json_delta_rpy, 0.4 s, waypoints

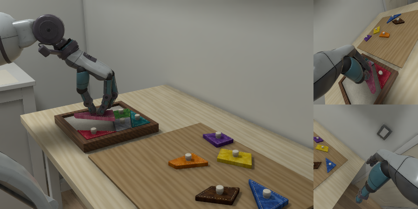R 594 -428 289, 0 0 -100, 99 -17 0, 119, tips 21 -13 152, 30 130 154, 6 130 155. L 746 281 92, 0 0 -100, -66 75 0, 6, tips 22 -43 153, 33 -67 154, 9 -71 155. Base. Camera 60 -452 476, 74 57 -36, 60 -80 -1

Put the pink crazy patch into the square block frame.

{"right": {"position": {"x": 0.7, "y": 0.0, "z": -0.4}, "rotation": {"roll": 0.0, "pitch": -0.2, "yaw": 0.8}, "thumb": {"thumb_x": -0.1, "thumb_y": 0.0, "thumb_z": 0.0}}, "left": {"position": {"x": 1.4, "y": 7.4, "z": -10.5}, "rotation": {"roll": 0.2, "pitch": -0.2, "yaw": 1.4}, "grip": 0.00, "thumb": {"thumb_x": -1.0, "thumb_y": -3.0, "thumb_z": -1.0}, "index": {"index_x": -0.6, "index_y": 0.7, "index_z": -0.1}, "middle": {"middle_x": -0.3, "middle_y": 3.1, "middle_z": -1.2}}, "base": {"forward": 0.2, "left": 0.4, "turn_left": 0.0}}
